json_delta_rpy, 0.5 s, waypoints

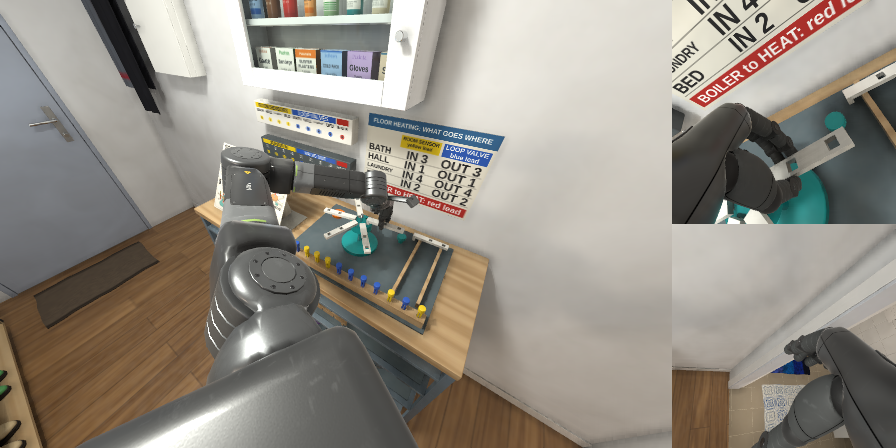R 541 -176 609, -1 0 -100, 100 0 -1, 96, tips 15 -12 123, 21 106 124, 4 106 125, -13 107 122, -28 104 102. L 421 538 140, 3 -2 -100, -78 -63 -1, 15, tips 15 -30 124, 24 -60 126, 6 -61 125, -10 -42 56, -22 -42 51. Base. Head 65 40. Camera 28 79 637, 32 69 -65, 90 -43 0

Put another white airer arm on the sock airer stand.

{"right": {"position": {"x": 0.1, "y": -0.1, "z": 0.0}}, "left": {"position": {"x": 0.0, "y": 0.6, "z": -9.8}, "rotation": {"roll": -0.3, "pitch": -0.4, "yaw": 0.0}, "grip": 0.01, "thumb": {"thumb_x": 3.0, "thumb_y": -18.0, "thumb_z": -6.0}, "index": {"index_x": -2.1, "index_y": 9.4, "index_z": -3.2}, "middle": {"middle_x": -0.7, "middle_y": 8.5, "middle_z": -3.8}, "ring": {"ring_x": -0.2, "ring_y": -0.3, "ring_z": -0.3}, "little": {"little_x": 0.4, "little_y": 0.0, "little_z": -0.1}}, "base": {"forward": 0.0, "left": 0.1, "turn_left": 0.0}}
